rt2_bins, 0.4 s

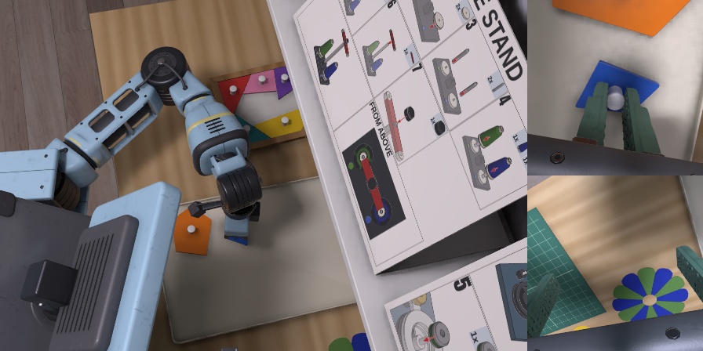R 461 -166 286, 0 0 -100, 0 100 0, 110. L 478 222 27, 0 0 -100, 6 100 0, 15. Base. Camera 453 -277 1399, 6 41 -91, 100 -1 6

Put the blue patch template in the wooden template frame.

0 128 128 128 128 128 128 0 129 129 145 128 128 128 254 128 128 128
